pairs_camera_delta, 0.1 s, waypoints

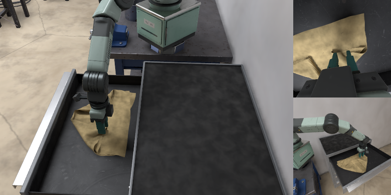R -169 117 1035, 0 76 65, -14 65 -75, 27. Camera 850, 0 -73 -68

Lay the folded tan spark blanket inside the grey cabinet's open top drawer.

position x=-12 y=-16 z=+19 rotation rx=+1.3 ry=+0.9 rz=+1.0
